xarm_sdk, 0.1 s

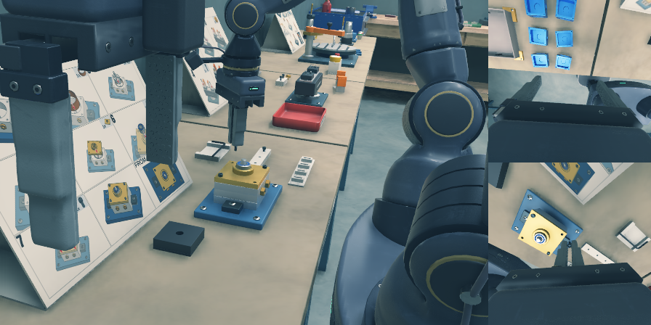R 404 -224 105, 0 0 -100, 66 -75 0, 7. L 303 385 283, 0 0 -100, 0 -100 0, 110. Base. Camera 167 625 402, 23 -90 -36, -96 -27 7
right.set_servo_cartesian([403.9, -223.7, 105.0, -179.9, 0.0, 41.4])
right.set_gripper_position(56)
left.set_servo_cartesian([303.2, 385.2, 283.3, -180.0, 0.1, 0.0])
left.set_gripper_position(850)
base.move(0.0, 0.0, 0.0)

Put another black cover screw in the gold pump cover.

right.set_servo_cartesian([403.7, -204.9, 104.1, -179.3, -0.4, 44.5])
right.set_gripper_position(2)
left.set_servo_cartesian([303.1, 385.0, 283.4, -180.0, 0.1, 0.0])
base.move(0.2, 0.2, 0.0)
